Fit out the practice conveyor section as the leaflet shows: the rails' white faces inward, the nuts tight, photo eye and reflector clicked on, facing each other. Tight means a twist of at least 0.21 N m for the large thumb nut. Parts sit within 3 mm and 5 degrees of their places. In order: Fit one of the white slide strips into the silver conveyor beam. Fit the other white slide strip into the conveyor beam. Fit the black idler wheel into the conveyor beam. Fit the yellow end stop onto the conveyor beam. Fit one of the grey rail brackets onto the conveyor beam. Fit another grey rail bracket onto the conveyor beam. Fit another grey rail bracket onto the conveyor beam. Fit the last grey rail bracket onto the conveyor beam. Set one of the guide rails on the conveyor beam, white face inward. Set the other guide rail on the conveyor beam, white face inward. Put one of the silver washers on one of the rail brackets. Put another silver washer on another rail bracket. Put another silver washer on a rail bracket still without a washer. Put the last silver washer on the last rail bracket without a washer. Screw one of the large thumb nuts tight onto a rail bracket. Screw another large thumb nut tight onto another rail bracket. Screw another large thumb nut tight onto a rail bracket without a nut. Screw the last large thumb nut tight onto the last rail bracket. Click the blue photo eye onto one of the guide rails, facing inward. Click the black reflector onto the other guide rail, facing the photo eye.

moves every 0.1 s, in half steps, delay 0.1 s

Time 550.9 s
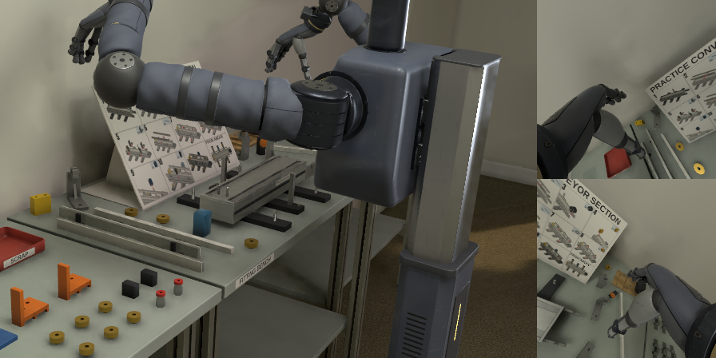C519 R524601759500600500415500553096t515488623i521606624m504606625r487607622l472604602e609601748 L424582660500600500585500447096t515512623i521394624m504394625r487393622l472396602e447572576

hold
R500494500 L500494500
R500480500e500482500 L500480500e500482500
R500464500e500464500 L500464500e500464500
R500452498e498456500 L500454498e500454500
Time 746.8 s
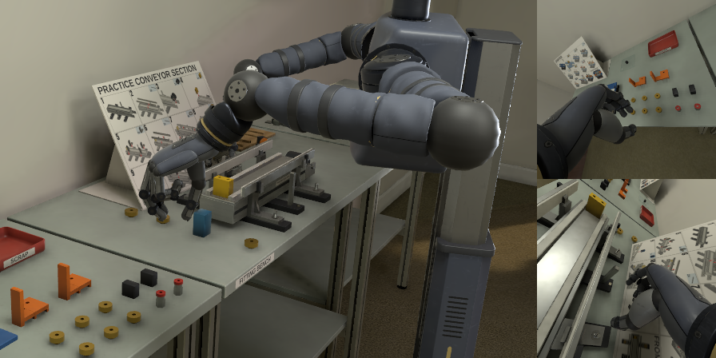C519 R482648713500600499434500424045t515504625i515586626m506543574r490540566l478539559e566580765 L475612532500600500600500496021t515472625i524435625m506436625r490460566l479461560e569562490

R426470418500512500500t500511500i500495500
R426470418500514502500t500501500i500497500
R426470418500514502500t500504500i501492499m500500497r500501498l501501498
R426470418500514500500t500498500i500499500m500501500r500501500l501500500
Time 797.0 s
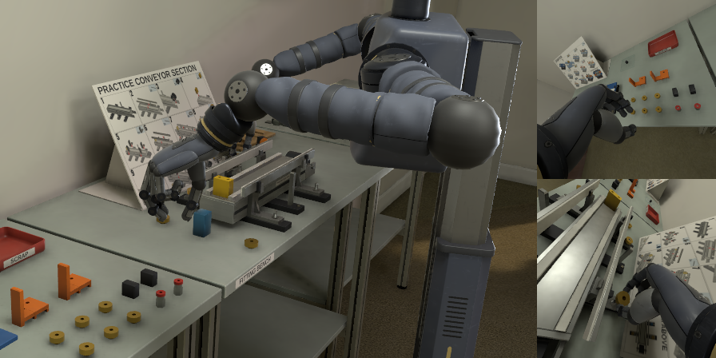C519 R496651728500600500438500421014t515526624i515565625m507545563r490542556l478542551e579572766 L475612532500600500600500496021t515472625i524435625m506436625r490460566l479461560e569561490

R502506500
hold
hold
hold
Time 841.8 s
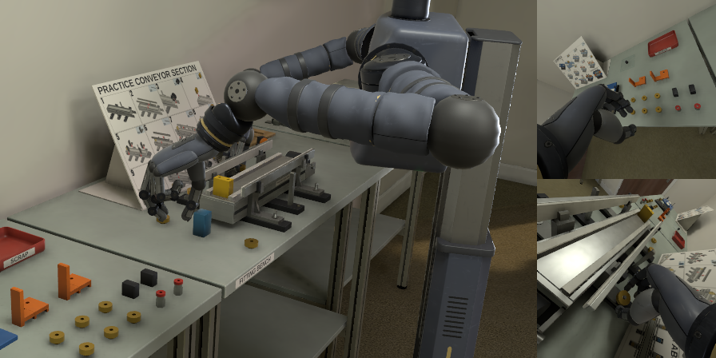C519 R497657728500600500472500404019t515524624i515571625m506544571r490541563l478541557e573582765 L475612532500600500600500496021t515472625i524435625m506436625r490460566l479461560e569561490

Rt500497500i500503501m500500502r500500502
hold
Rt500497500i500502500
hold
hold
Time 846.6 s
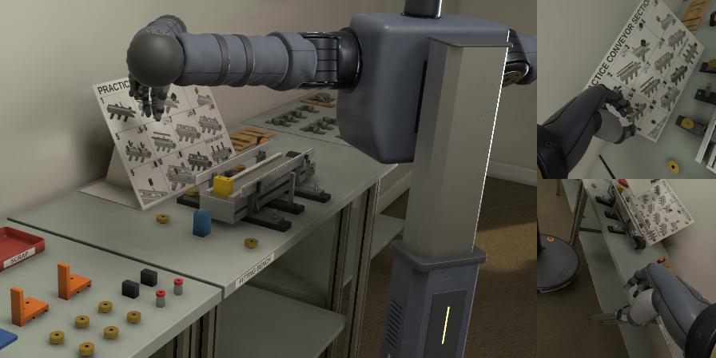C519 R628628755500600500403499475024t515520625i515574625m506543574r490540566l479539560e702573706 L448612673500600500548500412021t515472625i524435625m506436625r490460566l479461560e461561571

B488499528
R500496496 L500500494 B482499540
R498496496 B477499550
L500498494 B473498559
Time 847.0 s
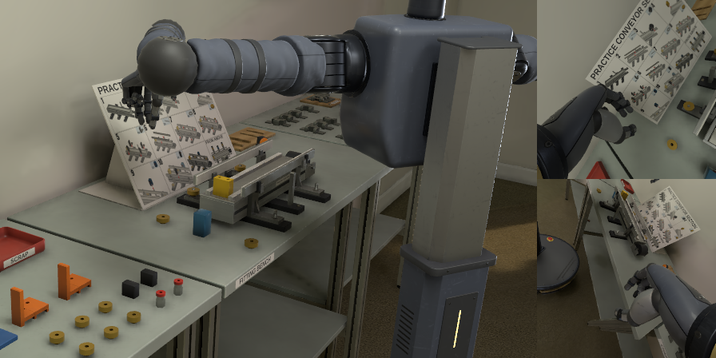C519 R618628753500600500406500466024t515520625i515574625m506543574r490540566l479539560e698573710 L447612655500600500556500417021t515472625i524435625m506436625r490460566l479461560e468561557

B470498567
B468498571
L502500498 B466498574
R500500500 B465497576
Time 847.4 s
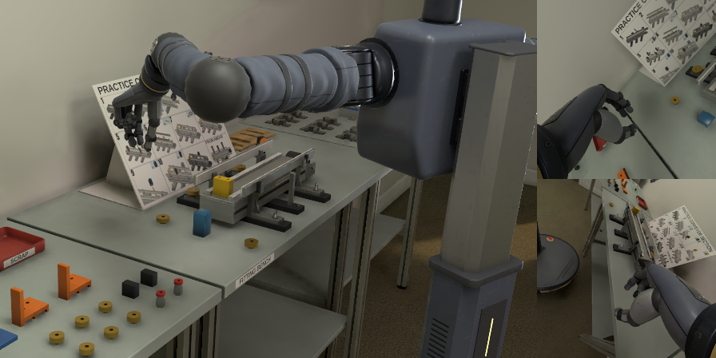C519 R598628745500600500415500447024t515520625i515574625m506543574r490540566l479539560e685573719 L451612613500600500572500430021t515472625i524435625m506436625r490460566l479461560e490561524

B466497574
B468498569
B471498562
B475498556
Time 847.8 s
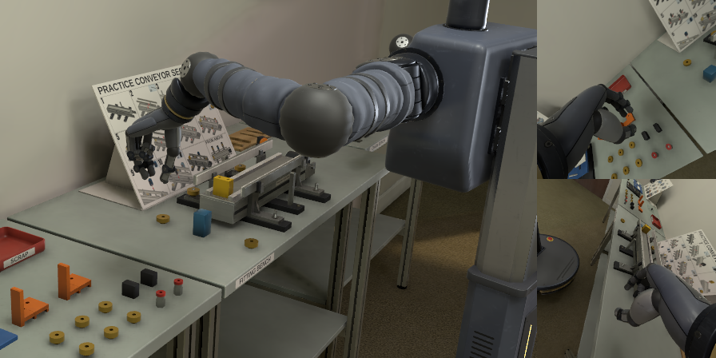C519 R578628732500600500429500430024t515520625i515574625m506543574r490540566l479539560e669573726 L464612571500600500585500448021t515472625i524435625m506436625r490460566l479461560e523561492

R502502502 B479499547
L498500504 B484499535
B489499523
L498500504 B495499512
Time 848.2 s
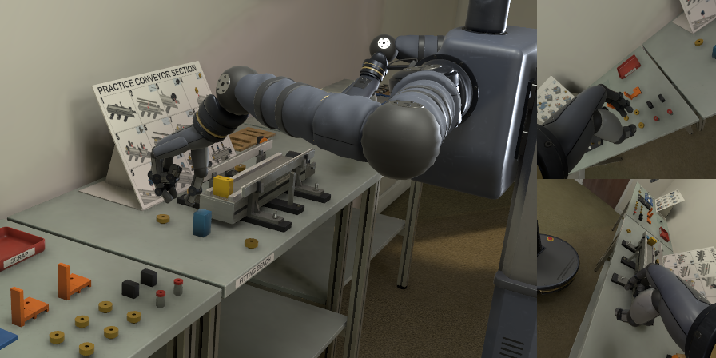C519 R569628723500600500438500422024t515520625i515574625m506543574r490540566l479539560e658573729 L475612550500600501591500458021t515472625i524435625m506436625r490460566l479461560e547561476

R500502504 L496500506
hold
hold
L502500498
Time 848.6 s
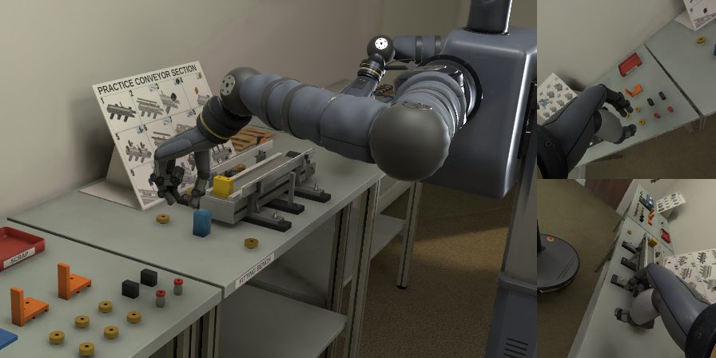C519 R568629722500600500439500421024t515520625i515574625m506543574r490540566l479539560e657573729 L477612547500600500592500460021t515472625i524435625m506436625r490460566l479461560e550561474

hold
hold
hold
hold
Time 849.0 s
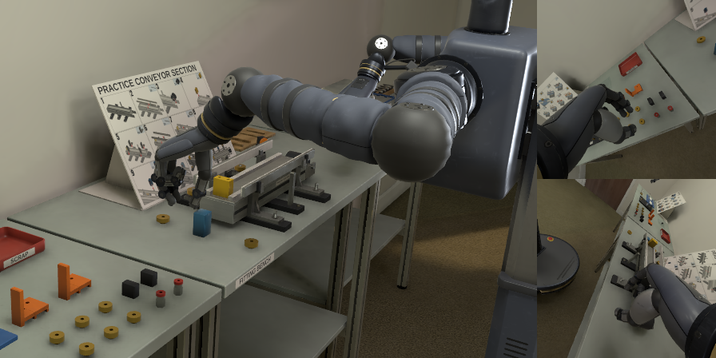C519 R568628722500600500439500421024t515520625i515574625m506543574r490540566l479539560e656573729 L477612547500600500592500460021t515472625i524435625m506436625r490460566l479461560e550561474

hold
R480498486500504500500t500498500i500502500 B500500500
R459498471500508500500
R433498457500512500500
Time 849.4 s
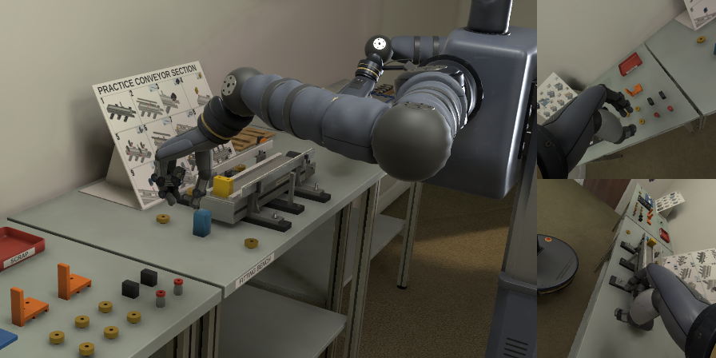C519 R565628720500600499438500422025t515519625i515575625m506543574r490540566l479539560e655574729 L477612547500600500592500460021t515472625i524435625m506436625r490460566l479461560e550561474

R413498444500518500500
R403498436500524500500
R401498434500526500500
R401498434502530500500
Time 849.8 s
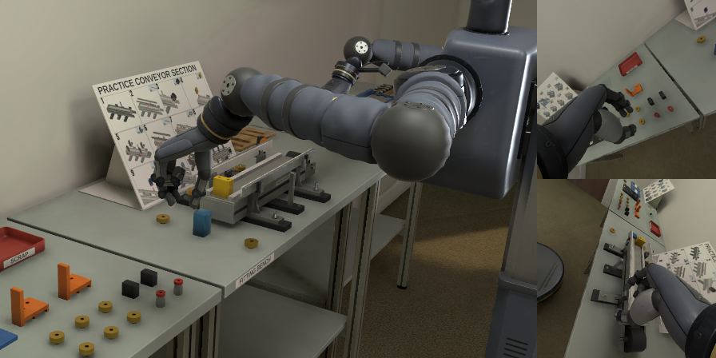C519 R546628708500600499427500432027t515518625i515576625m506543574r490540566l479539560e642583731 L477612547500600500592500460021t515472625i524435625m506436625r490460566l479461560e550561474

R401496432502532502500
R399496432500534502500e402528492
R399498434500536502500e398522486
R401498436502536502500
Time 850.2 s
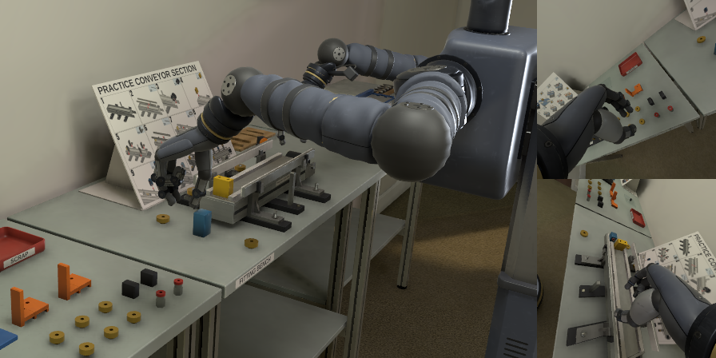C519 R527627695501600499414500448027t515518625i515576625m506543574r490540566l479539560e622592731 L477612547500600500592500460021t515472625i524435625m506436625r490460566l479461560e550561474

R403498436502536500500
R401498436500536500500
R401498434500536502500
R401498434502536502500
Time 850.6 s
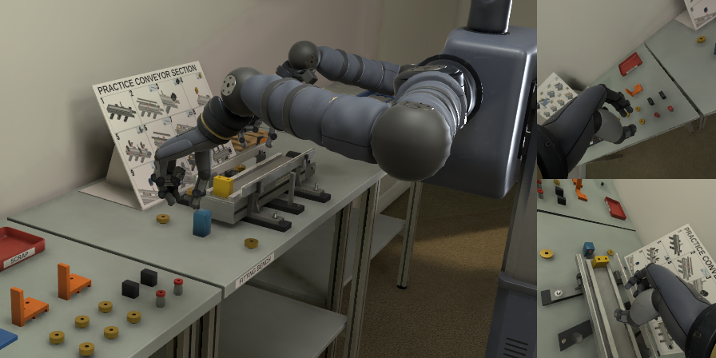C519 R506627681501600499404500473027t515518625i515576625m506543574r490540566l479539560e598596724 L477612547500600500592500460021t515472625i524435625m506436625r490460566l479461560e550561474

R401500436502536500500
R401502436502534500500
R401506434502530500500
R401518436500528500500e414490410
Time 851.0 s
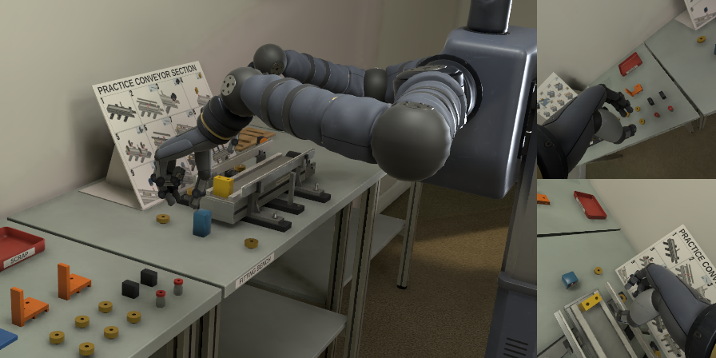C519 R481627664500600499400500501027t515518625i515576625m506543574r490540566l479539560e575597709 L477612547500600500592500460021t515472625i524435625m506436625r490460566l479461560e550561474

R407536440500526502500e424492406
R419564448502520502500
R435588457502514500500e458508417
R459598473502510500500e473498445
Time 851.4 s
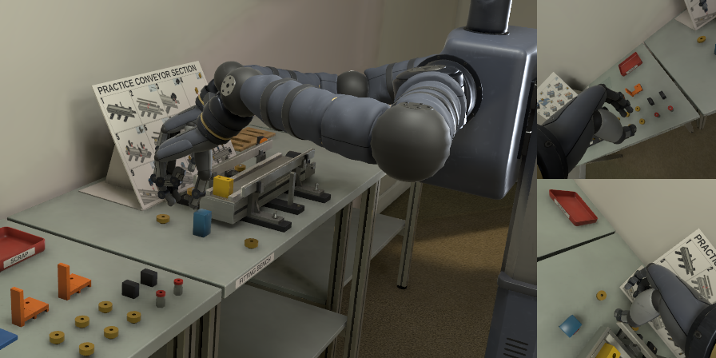C519 R464634653500600499401500517027t515518625i515576625m506543574r490540566l479539560e558596689 L477612547500600500592500460021t515472625i524435625m506436625r490460566l479461560e550561474

R478590488502506502500e485492470
R492574500e492498484
R500554504e498506490
R502528504
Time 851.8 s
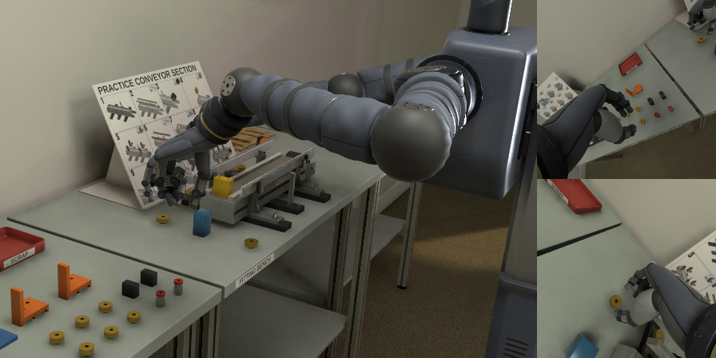C519 R458654648500600500402500521027t515518625i515576625m506543574r490540566l479539560e554595680 L477612547500600500592500460021t515472625i524435625m506436625r490460566l479461560e550561474

hold
R500502502
hold
hold
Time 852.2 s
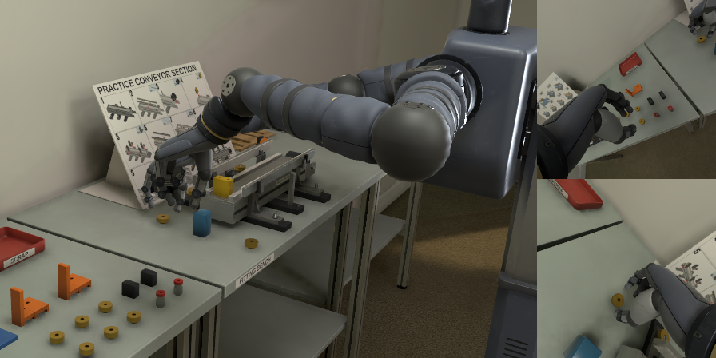C519 R458656649500600500402500521027t515518625i515576625m506543574r490540566l479539560e554596679 L477612547500600500592500460021t515472625i524435625m506436625r490460566l479461560e550561474

R500514504498502500500
R500526506
R498528504
R498524504
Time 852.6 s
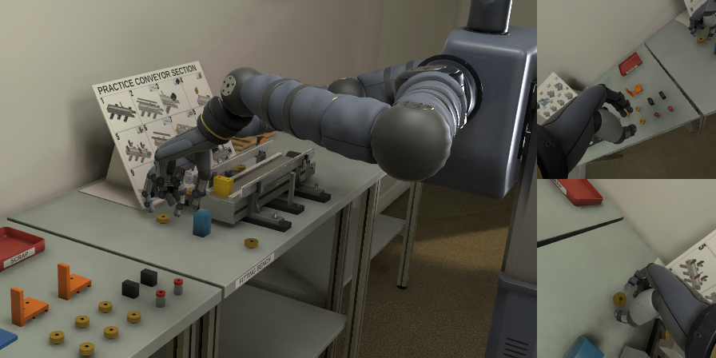C519 R458660649500600499402500522027t515518625i515576625m506543574r490540566l479539560e554597678 L477612547500600500592500460021t515472625i524435625m506436625r490460566l479461560e550561474

R500516502
Rt500505500i500496500
R500504500t500506500i500495500
R500506500500502500500t500506500
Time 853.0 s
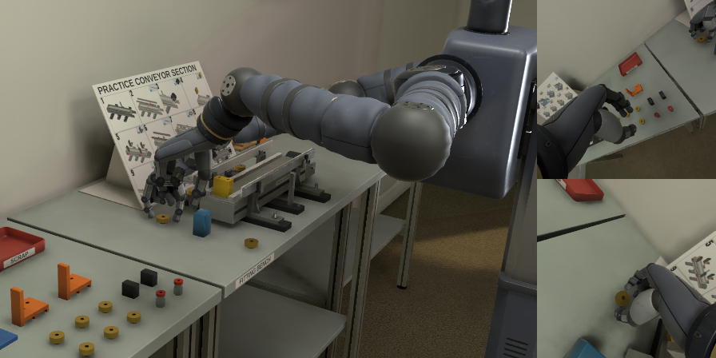C519 R457662650500600499402500522024t515520625i515574625m506543574r490540566l479539560e554599677 L477612547500600500592500460021t515472625i524435625m506436625r490460566l479461560e550561474

Rt500505500i500496500
Rt500505500i500496500
Rt500505500i500496500
Rt500505500i500495500
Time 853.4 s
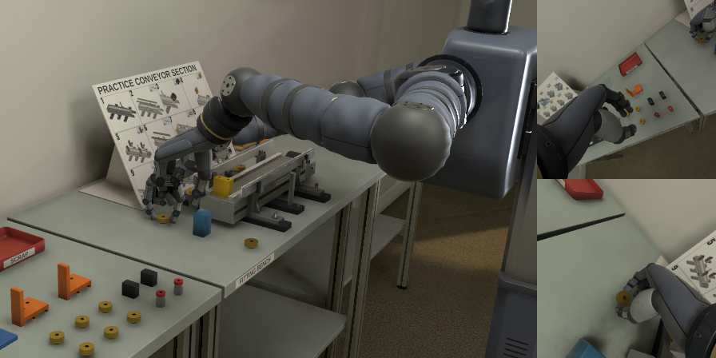C519 R457663649500600499403500523015t515526625i515569625m506543574r490540566l479539560e554599676 L477612547500600500592500460021t515472625i524435625m506436625r490460566l479461560e550561474

Rt500501500i500495500
Rt500503499i500497499
Rt501508498i501493498m500500498r500500498l500501498
Rt501513496i501490497m500500497r500500497l500500497
Rm500500497l501500497
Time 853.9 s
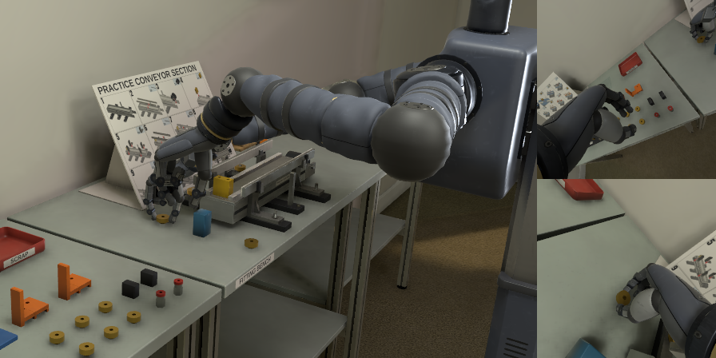C519 R457663650500600499403500523012t515528625i515567625m506543574r490540566l479539559e554599676 L477612547500600500592500460021t515472625i524435625m506436625r490460566l479461560e550561474

Rt501512497i502489498m500500497r500500497l501500497
R500496500i502489497m500500497r500500497
R500484500m500500497l500500498
R502466500t500511497m500500497r500500497l500500498
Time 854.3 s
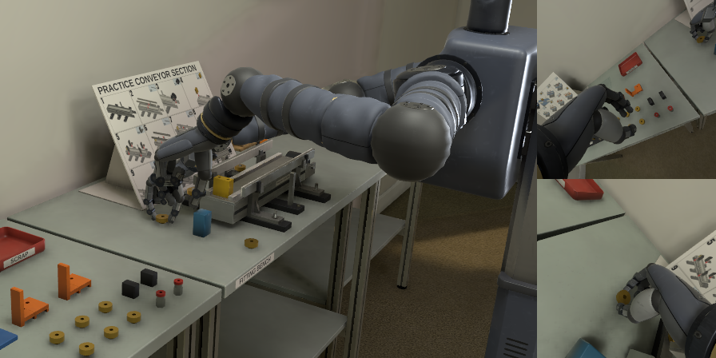C519 R457663650500600499403500523011t515529624i516567625m507544570r490540562l479539556e554599676 L477612547500600500592500460021t515472625i524435625m506436625r490460566l479461560e550561474

R506440504500502500500
R514418508500504500500m500500497r500501497l500501498e501458544
R530404519500510500500e507448560
R547404527500516500500t501511497m500500497l500501498e517456566
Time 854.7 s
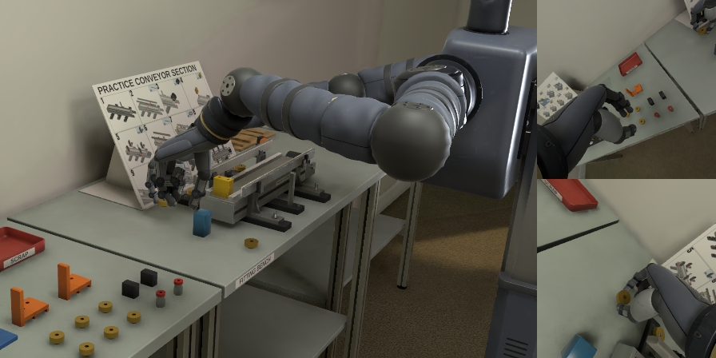C519 R459651650500600499403500524011t515529624i515567625m507544566r491540559l479539553e554594682 L477612547500600500592500460021t515472625i524435625m506436625r490460566l479461560e550561474

R567418539500526500500m500501498r499501498e528470571
R581440550500534498500e536480569
R589462554498540498500e541490563
R591478554498546498500m500501499r500502499l500501499
